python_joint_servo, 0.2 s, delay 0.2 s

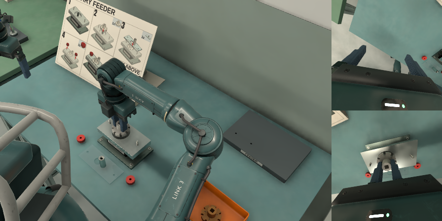R joints 111 12 -93 84 -69 94 -86, 444 5 99, 0 0 -100, -36 -93 0, 22. L joints -31 133 36 77 126 -95 13, 473 396 179, 0 0 -100, 0 -100 0, 110. Torso joints 255. Base. Camera -116 -350 874, 63 23 -74, 35 -94 0
right.servo_j([1.944, 0.209, -1.623, 1.473, -1.210, 1.636, -1.509])
right.gripper.move(0.022)
left.servo_j([-0.546, 2.325, 0.629, 1.339, 2.194, -1.653, 0.228])
left.gripper.move(0.110)
torso.move(0.255)
base.move(0.000, 0.000, 0.000)

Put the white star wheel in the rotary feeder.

right.servo_j([1.926, 0.212, -1.633, 1.486, -1.226, 1.618, -1.504])
right.gripper.move(0.013)
left.servo_j([-0.547, 2.326, 0.629, 1.338, 2.194, -1.653, 0.227])
